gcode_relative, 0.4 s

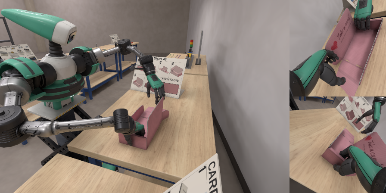R 540 -153 26, 0 5 -100, -7 100 5, 5, tips 16 38 124, 21 58 125, 4 57 124, -12 55 122, -28 56 109. L 560 119 117, -7 6 -100, -80 60 9, 67, tips 15 -6 124, 21 -88 125, 4 -88 125, -13 -88 122, -28 -90 109. Base. Camera 771 -630 497, -30 85 -43, 95 32 -1

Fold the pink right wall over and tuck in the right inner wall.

T1 G91 G1 X0.3 Y0.2 Z12.6 A0.0 B0.0 C0.0 S5.9
T1 M100 (thumb) 1.1 -9.0 3.3
T1 M100 (index) 0.3 6.7 2.2
T1 M100 (middle) -1.1 1.4 -0.5
T1 M100 (ring) -0.3 3.0 0.9
T1 M100 (little) 0.0 1.0 0.0
T2 G91 G1 X34.9 Y31.6 Z-4.3 A2.1 B3.0 C-5.2 S67.1
